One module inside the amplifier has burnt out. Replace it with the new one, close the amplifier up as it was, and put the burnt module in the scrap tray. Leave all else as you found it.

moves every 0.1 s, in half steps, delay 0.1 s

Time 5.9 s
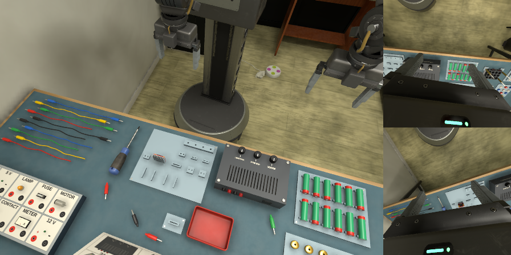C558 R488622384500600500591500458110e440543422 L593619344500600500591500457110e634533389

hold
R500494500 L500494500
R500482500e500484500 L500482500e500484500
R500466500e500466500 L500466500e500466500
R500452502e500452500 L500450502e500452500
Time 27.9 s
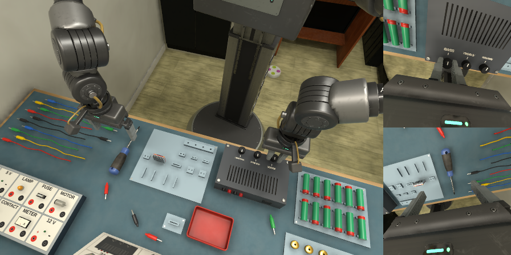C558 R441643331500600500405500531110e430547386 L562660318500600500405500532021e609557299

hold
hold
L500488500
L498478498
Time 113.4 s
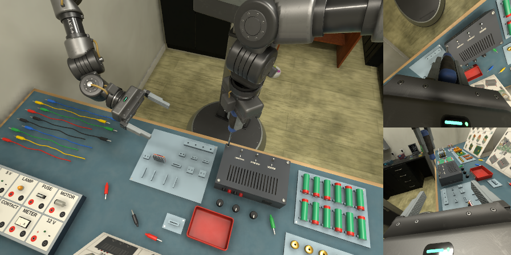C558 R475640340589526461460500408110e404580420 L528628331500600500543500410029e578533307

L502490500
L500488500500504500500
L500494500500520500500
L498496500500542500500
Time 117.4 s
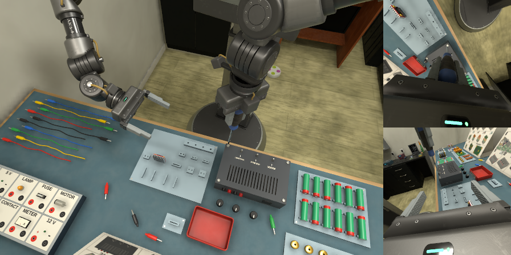C558 R475640340589526461460500408110e404580419 L527624330500600500589500546029e576520313

L488490462500470500500
L487498456500468500500
L485502454500468500500
L485500454500470500500
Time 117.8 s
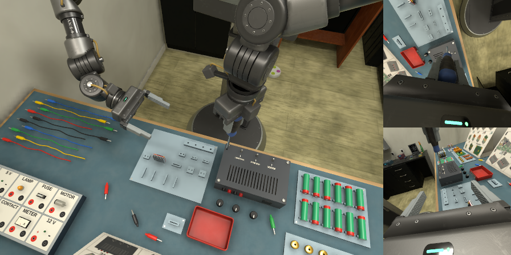C558 R475640339589526461460500408110e404580420 L525622323500600500578500563029e578520313

L488496452500470500500
L489496454498470500500
L487498454498470500500
L487500454500470500500
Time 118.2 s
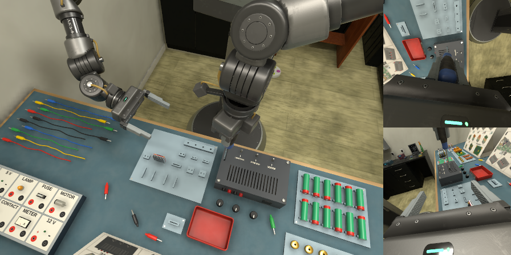C558 R475640339589526461460500408110e404580420 L522622313500600500563500578029e577522312

L485500454500470502500e492508499
L487502456500470502500
L489504460498470500500
L493512471498472500500
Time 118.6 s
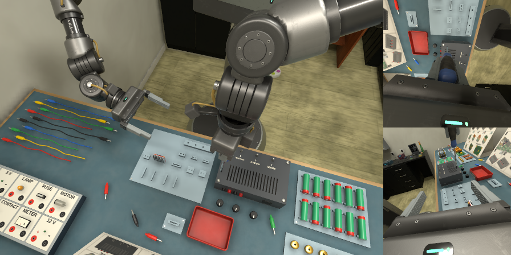C558 R475640339589526461460500408110e404580420 L519622304500600500545500589029e576524311

L496520483500476500500
L499524494500480500500
L500520498500484500500
L500514502
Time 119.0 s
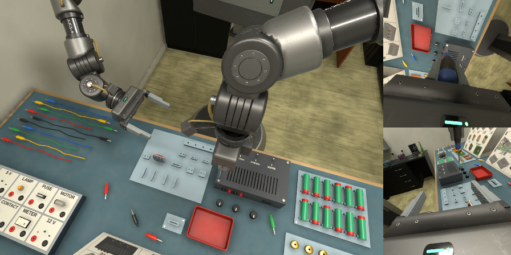C558 R475640339589526461460500408110e404580420 L519625301500600500532500595029e574528310

L500504502500496500500
hold
hold
hold
hold
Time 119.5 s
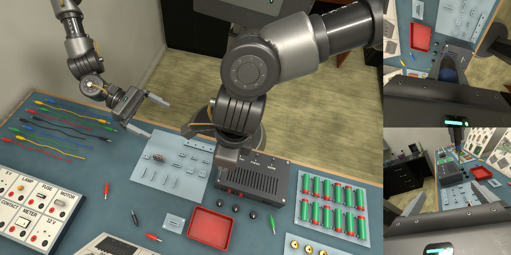C558 R475640340589526461460500408110e404580420 L519627301500600500528500596029e574530310

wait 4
L500504500
L498508500
L498510502
L498508502
hold
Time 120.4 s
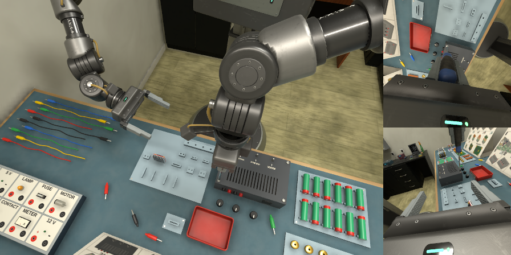C558 R475640339589526461460500408110e404580420 L518628301500600500528500596029e573530309

L500502500500496502500
L500504500500480502500
L500504500500456502500
L500504498502426500500
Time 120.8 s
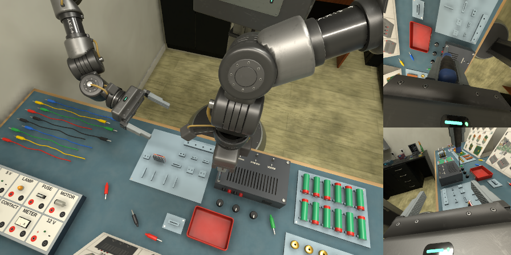C558 R475640340589526461460500408110e404580420 L518629301500600500523500597029e573531309

L500502498502404500500
L500502498500392500500
L500502500500388502500e507520491
L500502500500386502500e509518491
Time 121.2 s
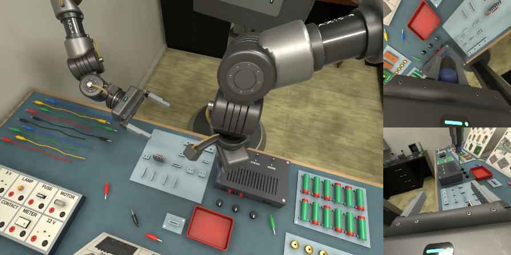C558 R475640339589526461460500408110e404580420 L518629301501600500466500594029e574535308

L500502500500388502500
L500504500500390502500
L500504500500388502500e505512495
L500504500500386502500e502504498
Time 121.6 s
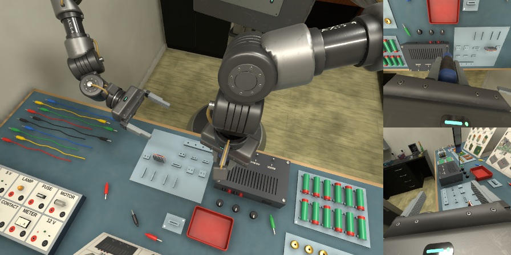C558 R475640340589526461460500408110e404580419 L518629301500600500411501545029e576538306

L500504500500388502500e502506498
L498504500502386500500e500502500
L498504498502388500500e500504498
L498504500500388502500e500500500
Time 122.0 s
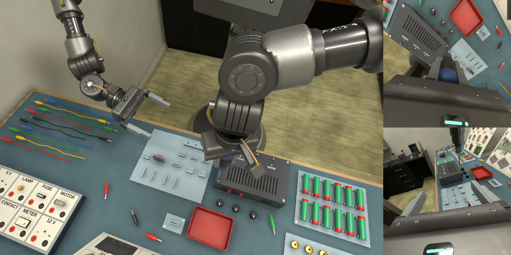C558 R475640340589526461460500408110e404580420 L519629301500600500404500471029e576539306

L498504500500388502500e502502498
L498504500500388502500e502506496
L498504498500386502500e502502498
L498504498500388502500e502504498
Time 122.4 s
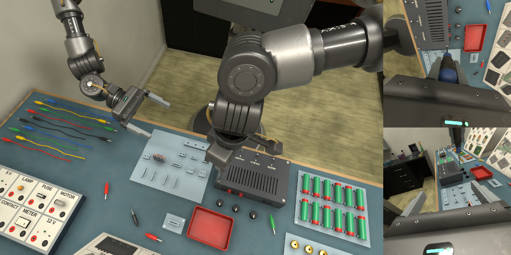C558 R475639340589526461460500408110e404580419 L518629301501600500451500413029e575539306

L498504498500388502500e504506498
L498504498500388502500e502502500
L498504498500390502500e504504498
L498504498500408502500
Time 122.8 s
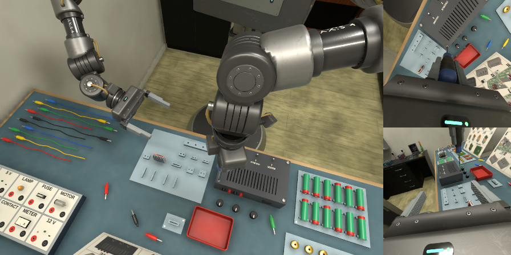C558 R475640340589526461460500408110e404580419 L518629301501600500514500401029e575539306

L498504500500432502500
L500500498500462502500
L500494500500484502500
L500490500
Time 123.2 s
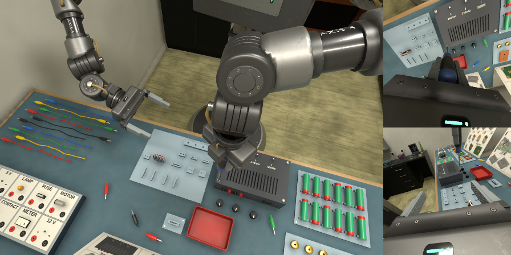C558 R475640340589526461460500408110e404580420 L518629301501600500565500424029e576540306

L498488500498502502500
L500492500498520500500
L500498500500544500500
L500500500500572500500
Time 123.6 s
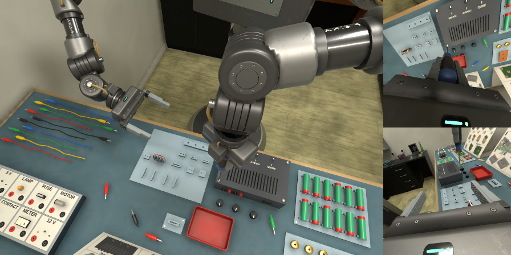C558 R475640340589526461460500408110e404580420 L518627301500600500564500424029e576539306

L500500500500594500500
L500498500500606500500
L502500500500608500500
L500500500500608500500
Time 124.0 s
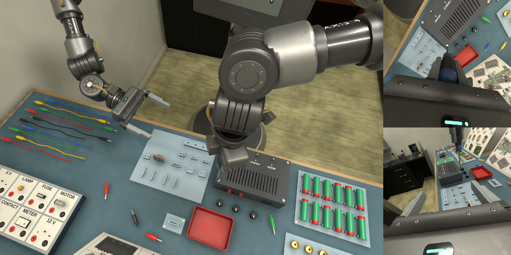C558 R475640339589526461460500408110e404580420 L518627301500600500512500401029e576537306

L502500500500608500500e493476509
L500498500500608500500
L500498500500608500500
L500498502500610500500
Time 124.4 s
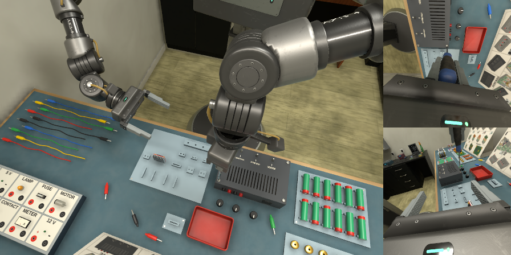C558 R475640339589526461460500408110e404580419 L518627301500600500442500418029e575533308

L500498502500608500500
L500500500498608500500e492476513
L500500500500608502500e497488506
L502500500500608500500e500494502
